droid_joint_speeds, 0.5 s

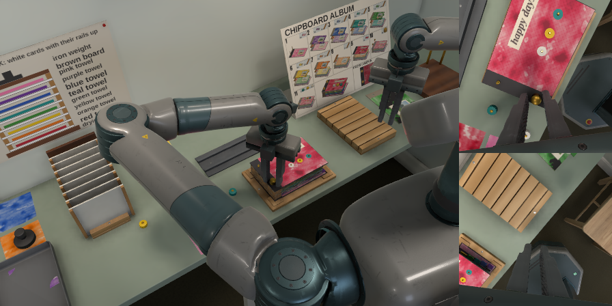R joints 95 53 -85 124 -82 95 -60, 492 -252 166, -1 1 -100, -74 -67 0, 16. L joints 97 29 -102 122 -90 79 -134, 482 86 75, 0 0 -100, -73 -69 0, 26. Torso joints 627. Camera -183 380 966, 66 -18 -73, -33 -94 -7

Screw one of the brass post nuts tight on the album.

[0.01, 0.00, 0.00, 0.00, 0.01, 0.00, 0.00, 0.88, 0.01, 0.00, 0.00, 0.00, 0.01, 0.00, 2.14, 0.80, -0.003]
